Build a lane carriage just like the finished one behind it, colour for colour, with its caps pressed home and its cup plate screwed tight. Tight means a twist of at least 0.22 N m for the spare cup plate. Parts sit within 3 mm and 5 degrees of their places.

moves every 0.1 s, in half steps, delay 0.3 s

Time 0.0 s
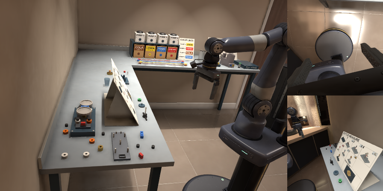C525 R585603487500600500450500587110e666524496

hold
R500494500
R500482500e500482500
R500466500e500464500
R500454502e500456500
R500450502e502458500
R500452500e502460500
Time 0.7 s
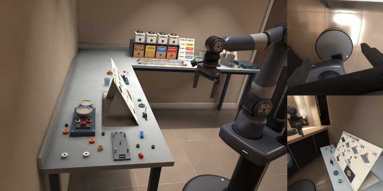C525 R585600487500600500450500587110e666522496

R500458500e500460500
R500460500e500460500
R500464502e498460500
R500474502e496460500
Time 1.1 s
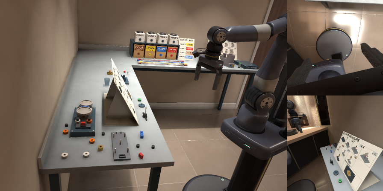C525 R585590487500600500450500587110e666513496

hold
R500500500
hold
hold
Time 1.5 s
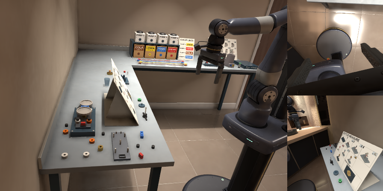C525 R585582487500600500450500587110e666504496

hold
B501499499
B506496496
B514491491
B524486486
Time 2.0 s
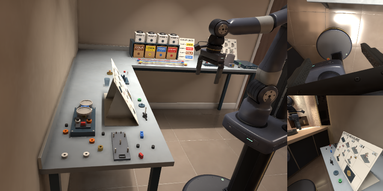C525 R585583487500600500450500587110e666504496

B532481481
B539476476
B545471471
B549468469
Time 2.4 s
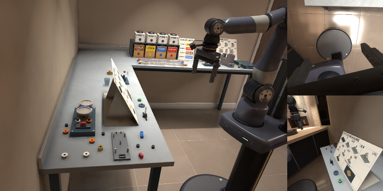C525 R578582489500600500453500588110e659504497

B552467467
B555465465
B557464464
B555465465
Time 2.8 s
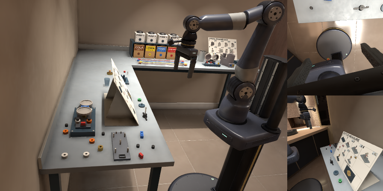C525 R557583497500600500459500591110e636504500

B552467467
B549468469
B544472473
B538476476
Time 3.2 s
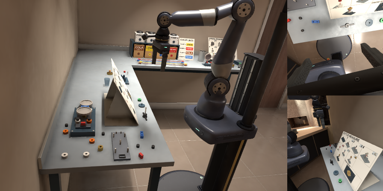C525 R525583514500600500470500595110e607504506

B530482481
B521487487
B513492492
hold
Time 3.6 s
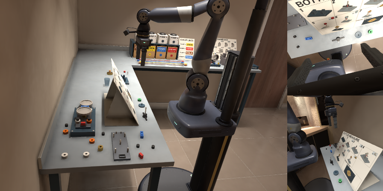C525 R503583529500600500479500598110e584504514

hold
R503500490
R497502482500500500494
R495504463
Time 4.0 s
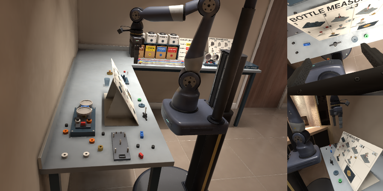C525 R496583534500600500481500598110e577504516

R495504446500500500488
R493506430
R491508418500500500494
R489510414
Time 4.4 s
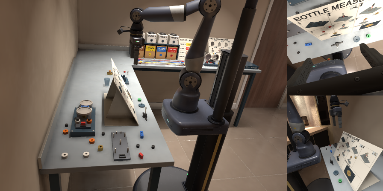C525 R496583529500600500481500598104e577504516

R491510412498500501493
R491510412
R491510412498500501494
R489512414
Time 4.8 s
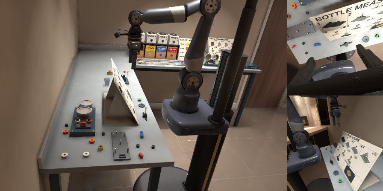C525 R494585512500600501481499598092e575504517

R487516415498498501494
R484522416
R481530420497500499495
R476540426
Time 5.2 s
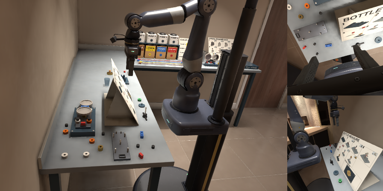C525 R492588492500600501481499598079e569504515

R474546431498500501496
R469554435
R466558444500500500496
R465562451
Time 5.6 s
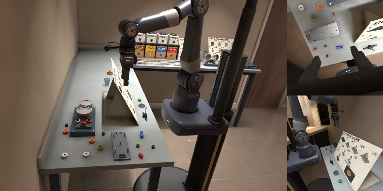C525 R489593477500600500481500598068e559505509

R464564454498500501497
R462566456
R463568458498500501496
R464566460
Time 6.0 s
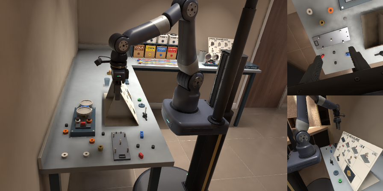C525 R481607461501600501481499598060e545510500

R463568458499500503497
R463568458
R464568460500500500497
R464570462
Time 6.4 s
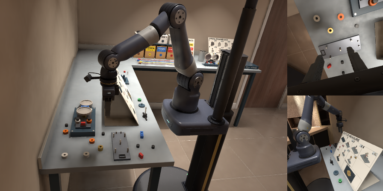C525 R472622452501600500481500598053e532518490

R468570465
R467572468
R466572472
R474566482
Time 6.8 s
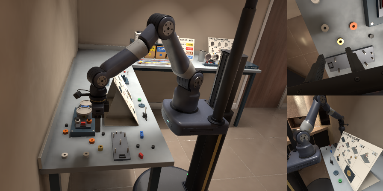C525 R464638442501600501481499598047e521530481

R482556492499500503497
R489536498
R494520500
R496508501
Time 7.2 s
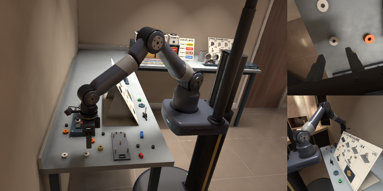C525 R457654436501600501481499598047e512543474

hold
hold
hold
R503498501
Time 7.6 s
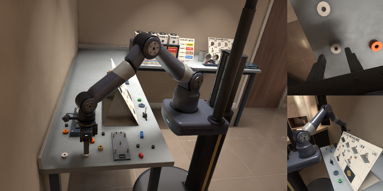C525 R455660435500600500481500598044e509548472

hold
R501496504
R502496506
hold
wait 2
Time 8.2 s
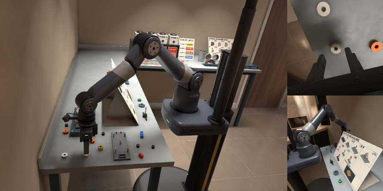C525 R455660435500600500481500598044e509548473

R501500502
R501504502
R499508503
R499512503
R500516504499500498500
R500520504
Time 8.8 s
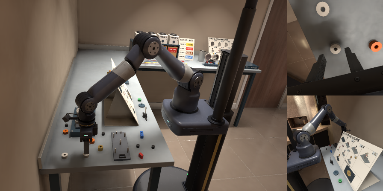C525 R455660435500600500481500598044e509548473

R499522503
R501522502
R501518502
R501514502498500501500
